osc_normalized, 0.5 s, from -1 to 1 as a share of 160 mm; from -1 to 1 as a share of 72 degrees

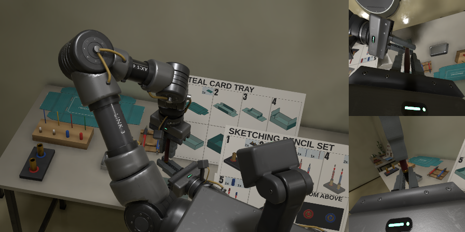R 372 374 923, 31 95 0, 95 -31 -1, 10. L 368 361 979, 0 0 -100, 18 98 0, 22. Base. Camera -541 -9 1950, 71 28 -65, 43 -90 9

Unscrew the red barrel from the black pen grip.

[0.000, 0.000, 0.000, 0.000, 0.000, 0.000, 0.88, 0.001, 0.002, -0.001, 0.000, 0.000, 0.000, 0.67, 0.000, 0.000, 0.000]
